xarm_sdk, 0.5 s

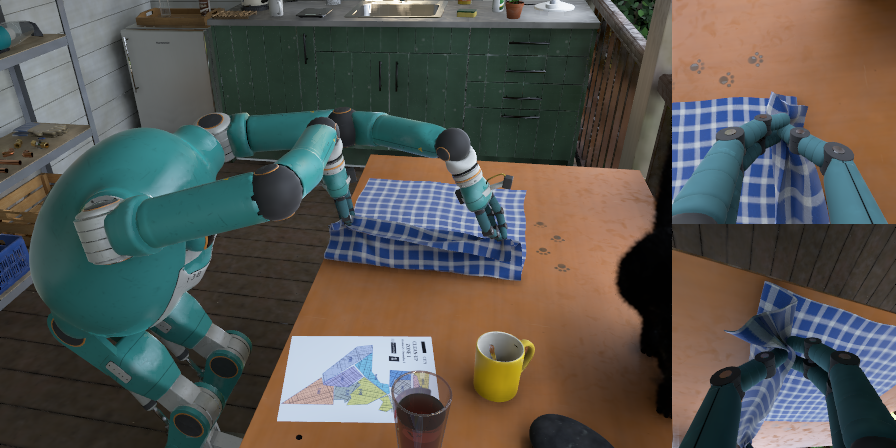R 454 142 101, 17 15 -97, -32 94 9, 0, tips 0 -4 142, 12 11 146, -12 10 146. L 796 130 102, 47 0 -88, -15 -99 -7, 0, tips 0 1 142, 12 -2 144, -12 -10 147. Camera 736 -1013 783, -22 83 -50, 97 24 -4
right.set_servo_cartesian([454.4, 142.0, 101.4, 174.7, 12.3, -162.4])
right.set_gripper_position(0)
right.move_thumb(0.0, -4.4, 142.1)
right.move_index(11.5, 10.7, 146.2)
right.move_middle(-11.5, 10.2, 146.1)
left.set_servo_cartesian([796.3, 129.7, 102.0, -175.3, -27.8, -10.6])
left.set_gripper_position(0)
left.move_thumb(0.0, 1.3, 142.0)
left.move_index(11.5, -1.9, 143.6)
left.move_middle(-11.5, -9.8, 147.2)

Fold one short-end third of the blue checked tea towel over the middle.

right.set_servo_cartesian([455.0, 245.7, 48.9, 175.5, 13.2, -162.3])
right.move_thumb(0.0, 17.9, 128.0)
right.move_index(11.5, -11.5, 134.1)
right.move_middle(-11.5, -13.1, 134.1)
left.set_servo_cartesian([798.2, 233.7, 49.2, -177.1, -31.8, -10.2])
left.move_thumb(0.0, -5.7, 139.0)
left.move_index(11.5, 1.9, 141.7)
left.move_middle(-11.5, 3.0, 141.7)
